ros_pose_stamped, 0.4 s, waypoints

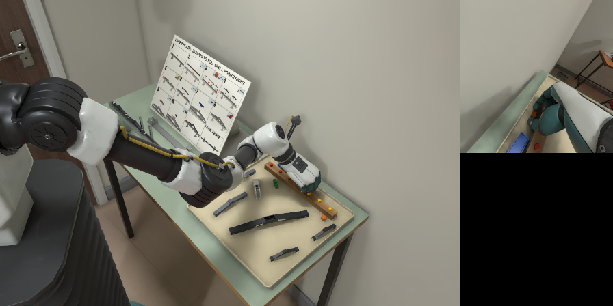R 253 -748 26, 22 -22 -95, -71 -70 0, 10, tips 15 29 125, 16 64 126, 6 43 74, -10 40 66, -21 39 59. Base. Camera -535 -428 916, 73 -7 -68, -10 -100 0
pose: {position: {x: 0.2533, y: -0.7476, z: 0.0262}, orientation: {x: 0.912, y: -0.379, z: 0.145, w: 0.061}}
gripper: {position: 0.0099}
thumb: {thumb_x: 0.0149, thumb_y: 0.0287, thumb_z: 0.1248}
index: {index_x: 0.0156, index_y: 0.0637, index_z: 0.1257}
middle: {middle_x: 0.0063, middle_y: 0.0434, middle_z: 0.0742}
ring: {ring_x: -0.0099, ring_y: 0.0403, ring_z: 0.0661}
little: {little_x: -0.0210, little_y: 0.0387, little_z: 0.0594}
base: {forward: 0.0000, left: 0.0000, turn_left: 0.000}

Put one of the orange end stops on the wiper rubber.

pose: {position: {x: 0.2529, y: -0.7470, z: 0.0200}, orientation: {x: 0.912, y: -0.379, z: 0.145, w: 0.062}}
gripper: {position: 0.0100}
thumb: {thumb_x: 0.0150, thumb_y: 0.0286, thumb_z: 0.1248}
index: {index_x: 0.0155, index_y: 0.0641, index_z: 0.1257}
middle: {middle_x: 0.0060, middle_y: 0.0437, middle_z: 0.0739}
ring: {ring_x: -0.0100, ring_y: 0.0402, ring_z: 0.0661}
little: {little_x: -0.0206, little_y: 0.0388, little_z: 0.0594}
base: {forward: 0.0000, left: 0.0002, turn_left: 0.000}
